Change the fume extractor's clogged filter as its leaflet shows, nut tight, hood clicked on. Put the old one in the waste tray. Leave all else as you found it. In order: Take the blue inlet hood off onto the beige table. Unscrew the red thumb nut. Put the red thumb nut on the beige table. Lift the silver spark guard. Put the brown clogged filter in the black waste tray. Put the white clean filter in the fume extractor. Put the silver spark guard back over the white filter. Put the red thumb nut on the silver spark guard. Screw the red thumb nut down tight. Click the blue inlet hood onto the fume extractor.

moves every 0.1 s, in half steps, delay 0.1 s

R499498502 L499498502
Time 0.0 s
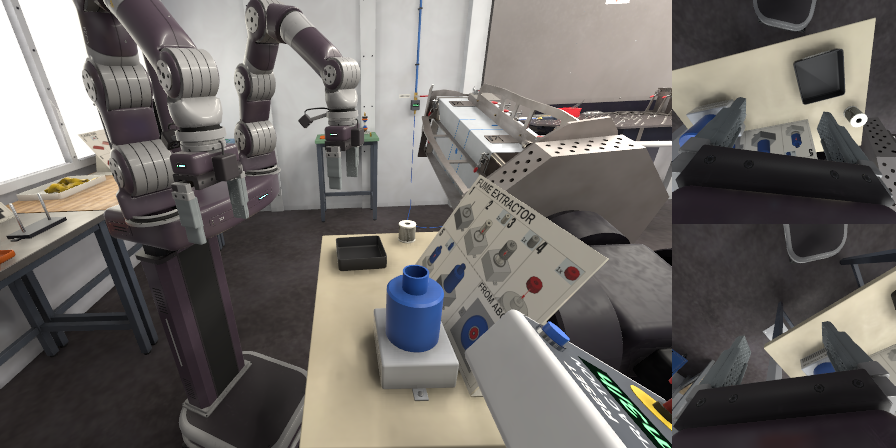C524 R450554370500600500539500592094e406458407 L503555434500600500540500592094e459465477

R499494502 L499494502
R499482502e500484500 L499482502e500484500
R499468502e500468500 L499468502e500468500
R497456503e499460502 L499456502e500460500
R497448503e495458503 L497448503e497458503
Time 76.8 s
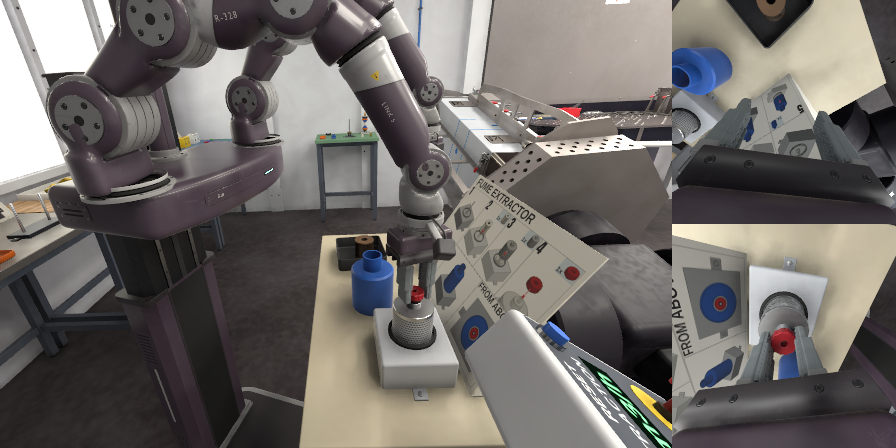C524 R532589365500600500406500467030e489477366 L551566444500600500573500568082e504458450

hold
R498502499498544499500
R498502499498590499500
R498502499500604500500
R498502499500604500500
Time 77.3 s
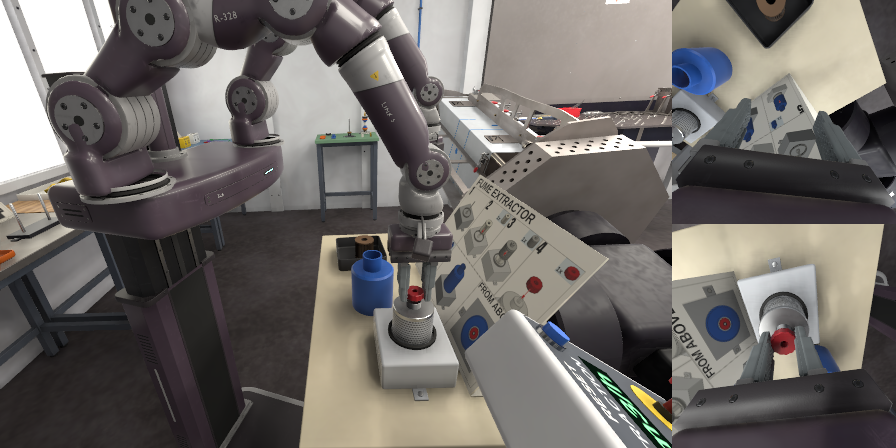C524 R532589365500600500400500510030e489477366 L551566444500600500573500568082e505458450

R498502499498604499500
R498502499498606499500
R498502499500606500500
R498502499500606500500
R498502499498606499500
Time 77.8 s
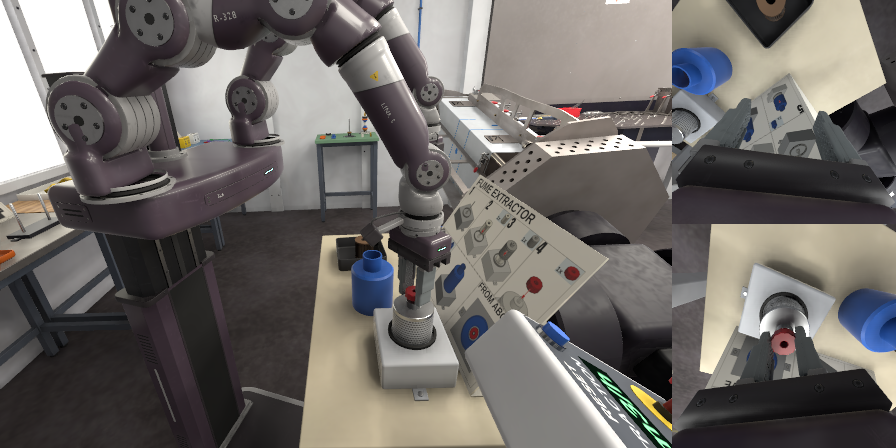C524 R532589366500600500464500593030e489477366 L551566444500600500573500568082e505458450

R498502499500606500500
R498502499499606502500
R498502499499606502500
R498502499498606499500
R498502499498604499500
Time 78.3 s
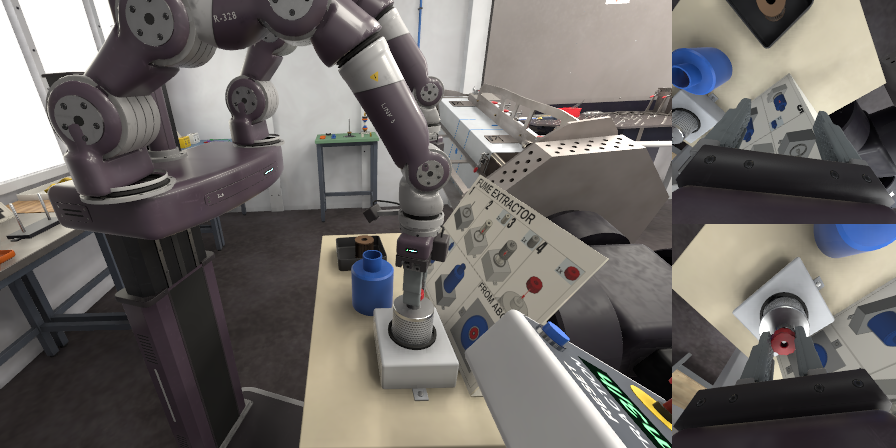C524 R532589366500600500552500586030e489477366 L551566444500600500573500568082e505458450

R498502499500604500500
R498502499500606500500
R498502499499606502500
R498502499499606502500
R498502499500604500500
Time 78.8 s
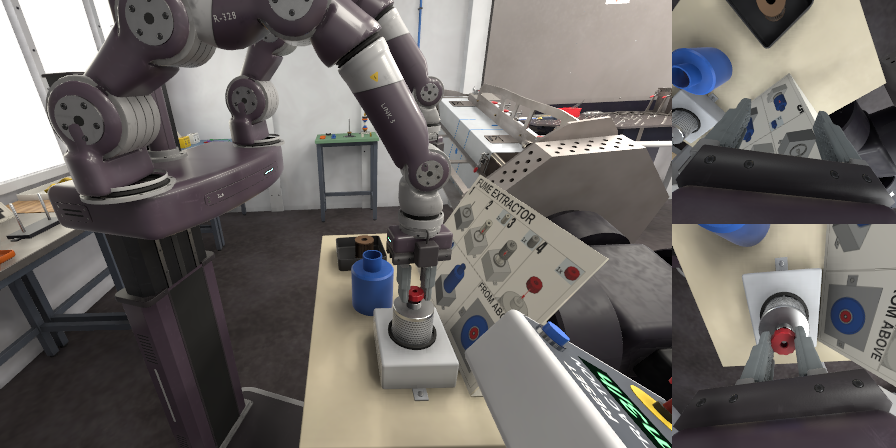C524 R532589366500600500600500493030e489477366 L551566444500600500573500568082e505458450

R498502499500606500500
R498502499500606500500
R498502499500606500500
R497502497499606502500
R497502497499598502500
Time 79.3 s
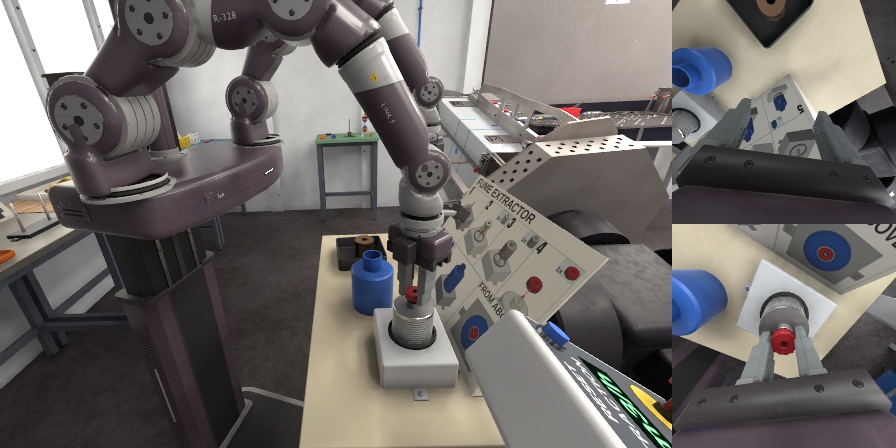C524 R533589366500600500547500412030e489477366 L551566444500600500573500568082e505458450

R498502499498560499500
R498502499498522499500
hold
hold
R498502499500500500512
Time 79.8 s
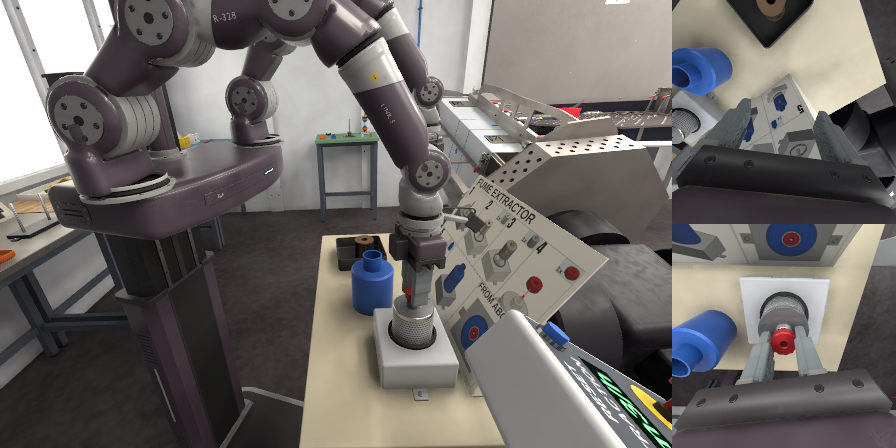C524 R533589366500600500521500402030e489477366 L551566444500600500573500568082e505458450

hold
hold
R496498499
R496498499500492500500
R497498500500454500500
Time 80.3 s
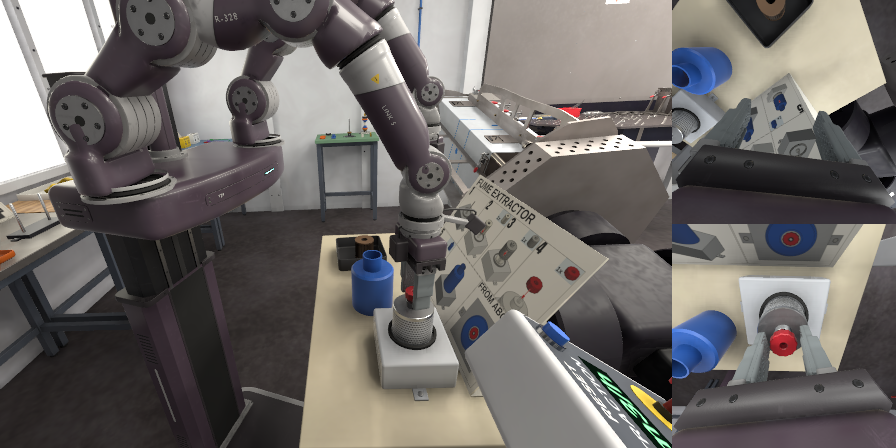C524 R532589365500600500524500403042e489477366 L552566444500600500573500568082e504458450

R498498499500412500500
R498498499500396500500
R497498500501394498500
R497498500503392500500
R496498499500392500500
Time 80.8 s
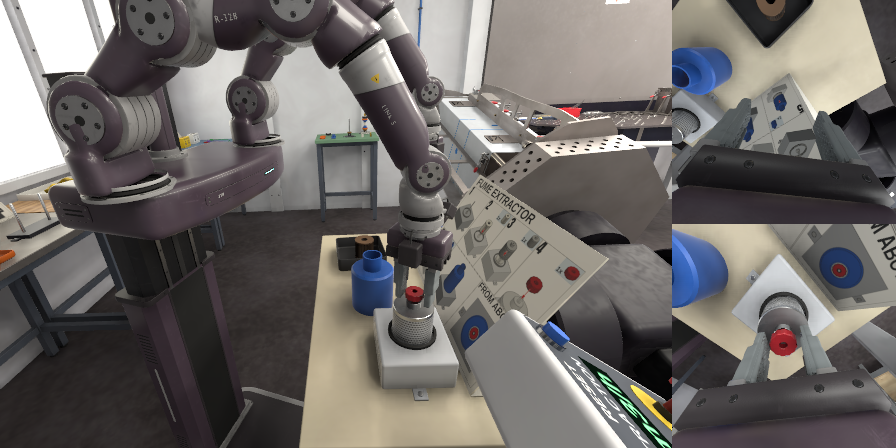C524 R533589366500600500593500463042e489477366 L552566444500600500573500568082e504458450

R496498499500392500500
R497498500502392501500
R498498499502392501500
R498498499501392498500
R497498500501392498500
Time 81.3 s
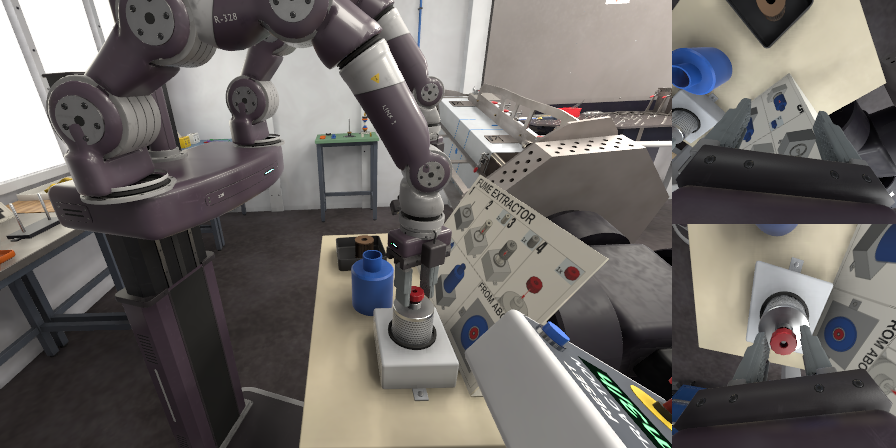C524 R533589365500600500579500561042e489477366 L552566444500600500573500568082e504458450

R497498500500392500500
R498498499500394500500
R498500499500394500500
R496500499500392500500
R497498500502392501500
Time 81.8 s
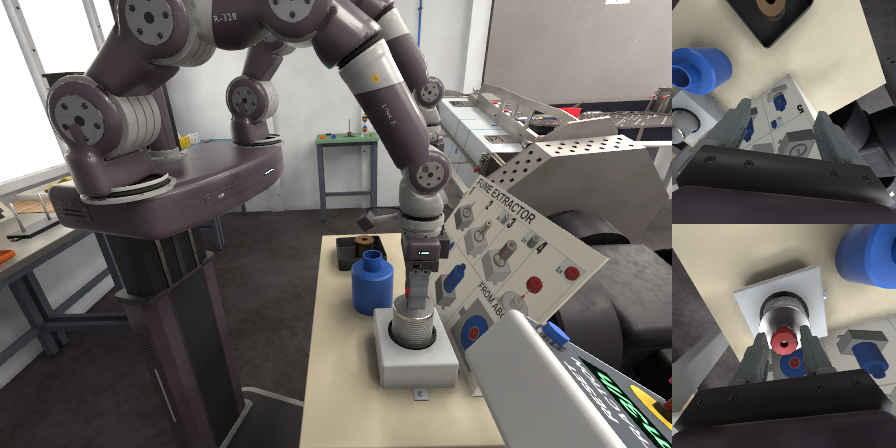C524 R533589365500600500487500599042e489478366 L552566444500600500573500568082e504458450

R497498500502392501500
R497498500500392500500
R498498499501392498500
R498498499501392498500
R496498499500394500500
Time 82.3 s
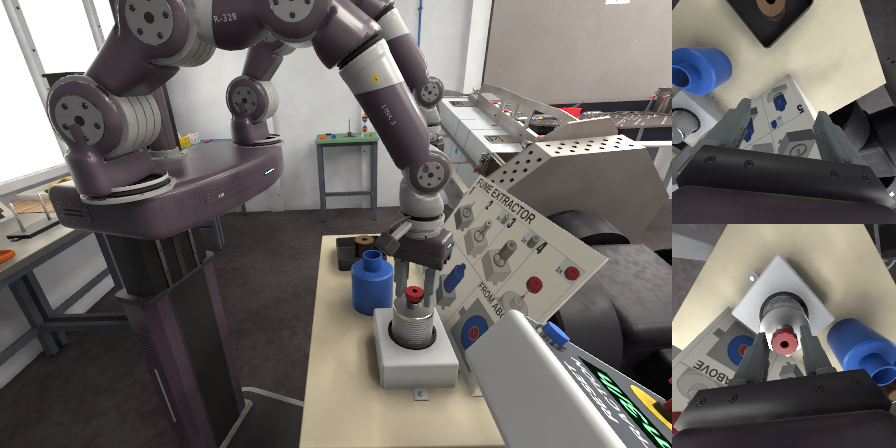C524 R533589365500600500408500539042e489478366 L552566444500600500573500568082e504458450

R496498499500394500500
R498498499501392498500
R498498499501392498500
R497498500500392500500
R497498500500392500500
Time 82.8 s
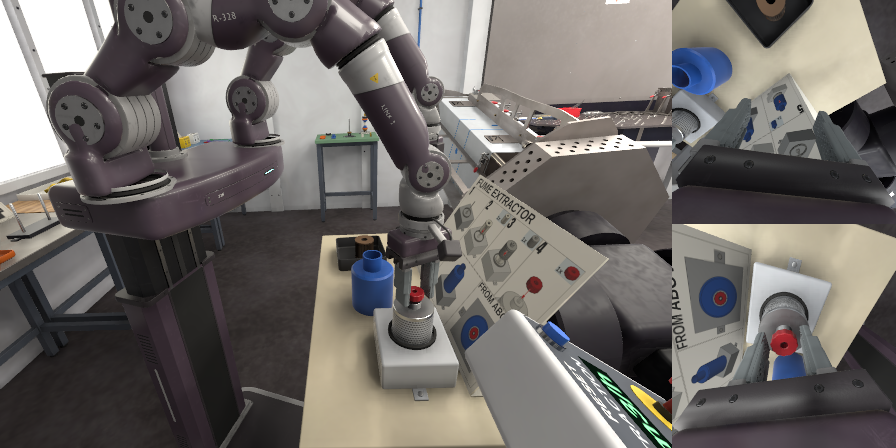C524 R533589365500600500420500440042e489478366 L552566444500600500573500568082e504458450

R497498500501392498500
R498498499501400498500
R498498499500438500500
hold
hold
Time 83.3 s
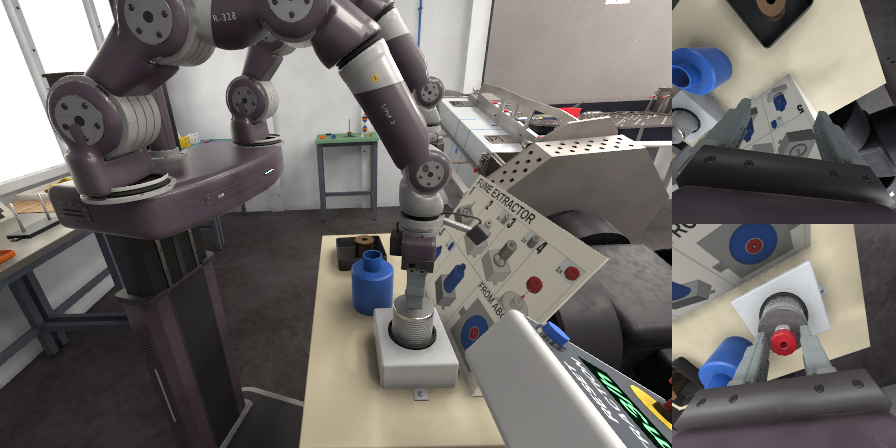C524 R533589365500600500477500403042e489478366 L552566444500600500573500568082e504458450

R497498500500500500460
R496498499500500500460
R496498499500502500469
hold
R496498499500508500500
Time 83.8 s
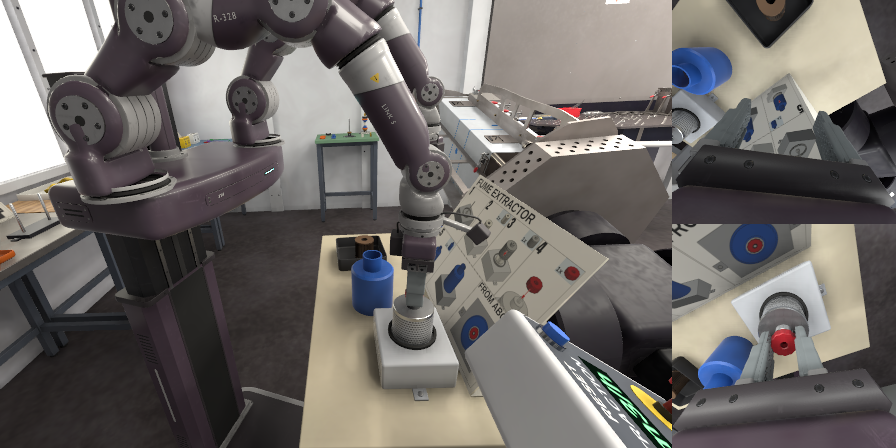C524 R533589365500600500476500403030e489477366 L552566444500600500573500568082e504458450

R497498500500546500500
R497498500500586500500
R497498500500604500500
R497498500500608500500
R497498500500608500500
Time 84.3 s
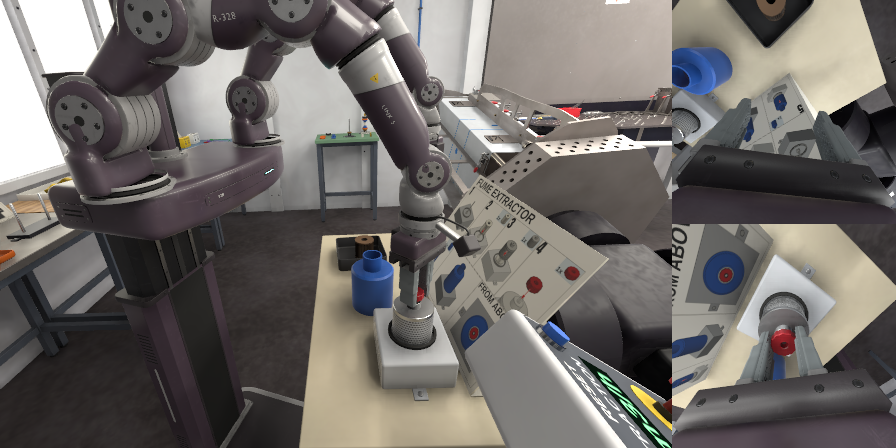C524 R533589365500600500416500446030e488477366 L552566444500600500573500568082e504458450

R497498500499608502500
R497498500499608502500
R497498500497608500500
R498498499499608502500
R500498500500608500500
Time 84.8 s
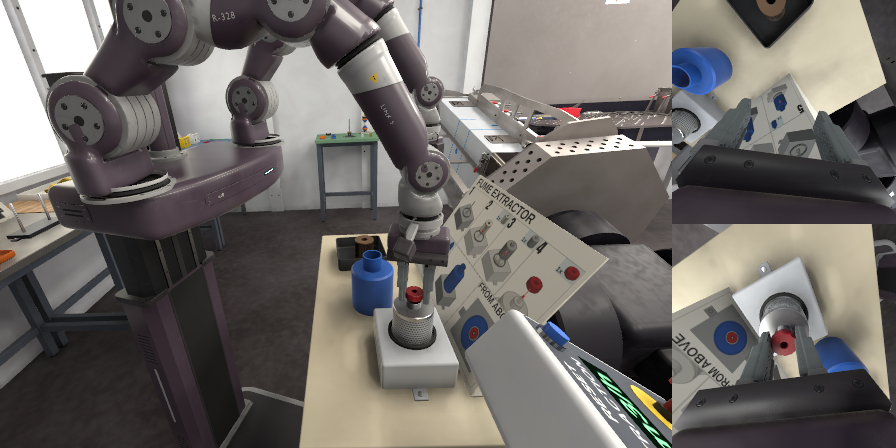C524 R532589365500600500407500536030e488477366 L551566444500600500573500568082e504458450

R500498500500608500500
R500498500500608500500
R500498500500608500500
R500498500500608500500
R500498500500608500500
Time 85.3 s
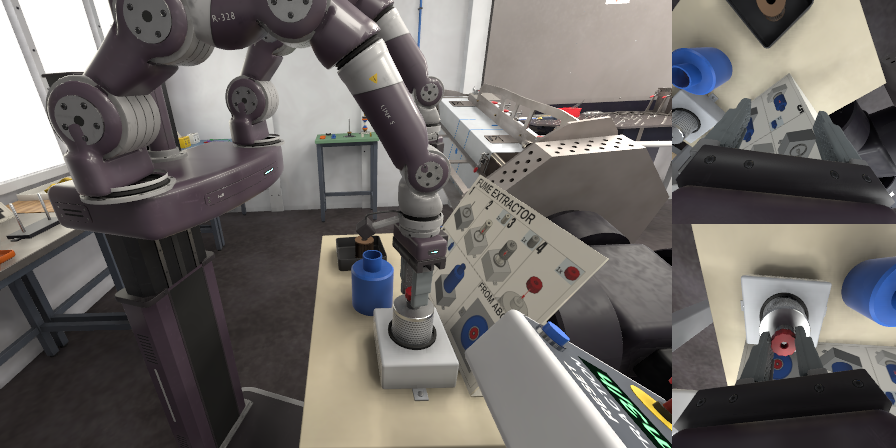C524 R532589366500600500484500599030e488478366 L551566444500600500573500568082e505458450

R501498498500608500500
R500498497498608499500
R500498497498608499500
R500498497497608500500
R500498497497608500500
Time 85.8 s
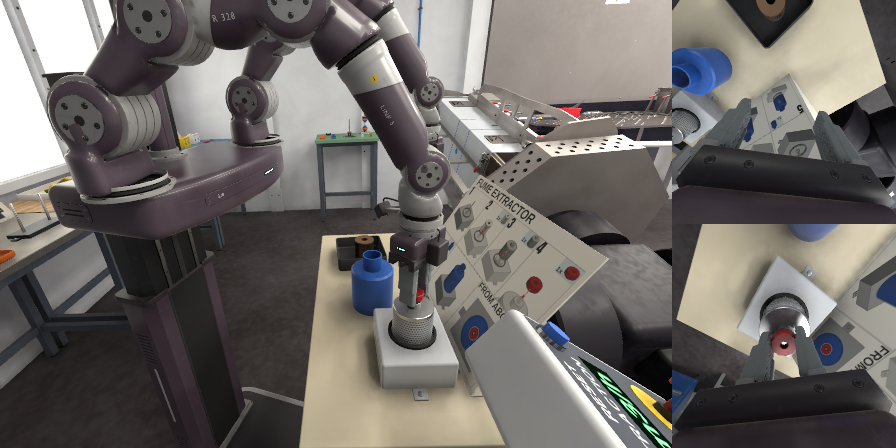C524 R532589366500600500583500555030e489478366 L552566444500600500573500568082e505458450

R500498497498608499500
R500498497498606499500
R500498497499606502500
R498498496499608502500
R497498497497608500500
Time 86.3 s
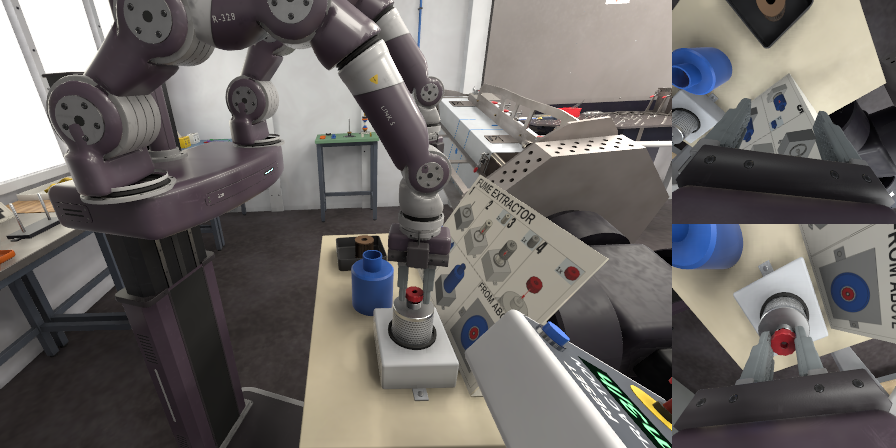C524 R532589366500600501590500456030e489478366 L551566444500600500573500568082e504458450

R497498497497608500500
R497498497500608500500
R497498497500600500500
R497498497500562500500
R497498497500522500500
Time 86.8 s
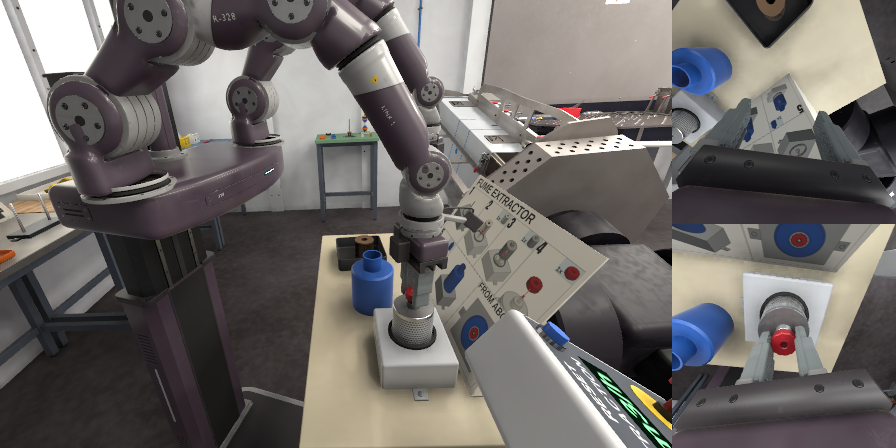C524 R533589366500600500525500403030e488478366 L552566444500600500573500568082e504458450

hold
hold
R497498497500498500512
hold
hold
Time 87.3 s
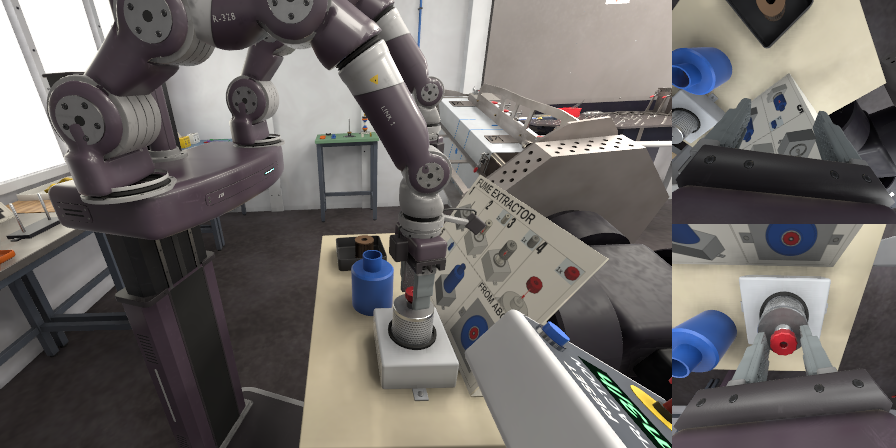C524 R532589365500600500521501402042e488478366 L552566444500600500573500568082e504458450

hold
R499498502498492499500
R499498502500454500500
R497498500500414500500
R497498497501396498500
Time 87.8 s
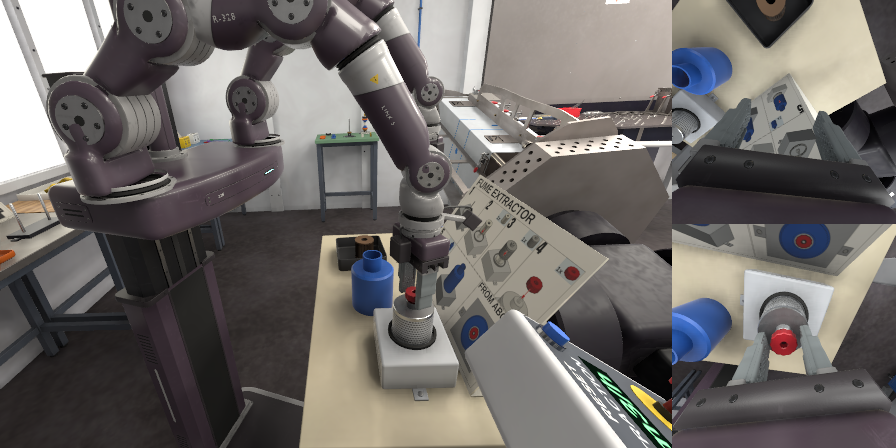C524 R533589365500600500554500416042e488478366 L552566444500600500573500568082e504458450

R496498499503392500500
R497498500500392500500
R498498499500392500500
R498498499500392500500
R497500500501394498500
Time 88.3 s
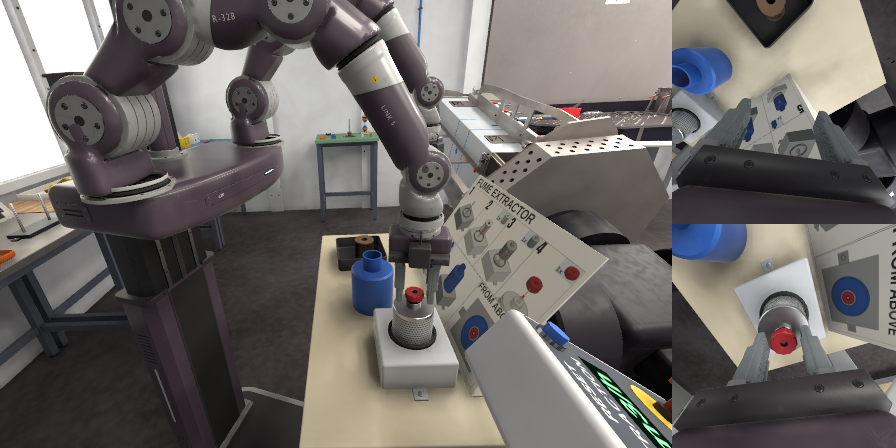C524 R533589365500600500600500504042e488478366 L552566444500600500573500568082e504458450

R497500500502394501500
R498498499502392501500
R498498499500392500500
R497498500501392498500
R497498500502394501500
